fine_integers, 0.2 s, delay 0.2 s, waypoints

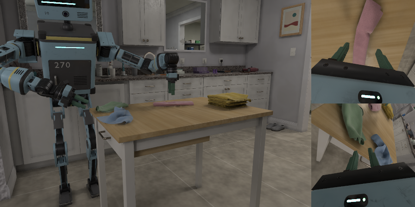R 480 17 815, 17 87 -47, 55 31 77, 30. L 515 537 846, 0 0 -100, -94 34 0, 79. Base. Camera 1630 -150 1017, -87 45 -18, 46 89 -1
48031,1677,81527,-8729,-24115,-15221,2989,51458,53726,84624,17999,-25732,-32,7950,0,0,0

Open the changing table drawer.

49771,1702,80162,-4020,-27500,-17396,2989,51488,53698,84612,18010,-25735,-125,7950,3,-36,-2
